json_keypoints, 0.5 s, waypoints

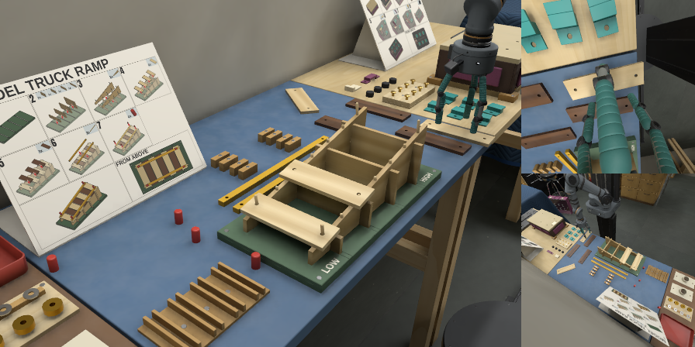R 315 -23 24, 1 0 -100, -85 -52 0, 87. Base. Camera -75 1241 572, 55 -67 -50, -77 -64 0
{"arm": {"points": [314.6, -22.5, 143.9, 360.9, 5.1, 24.1, 269.5, -50.9, 23.8]}, "base": [0.0, 0.0, 0.000]}

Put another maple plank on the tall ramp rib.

{"arm": {"points": [285.9, -19.1, 142.9, 331.1, 8.2, 22.6, 240.2, -48.6, 23.2]}, "base": [0.0, 0.2, 0.000]}
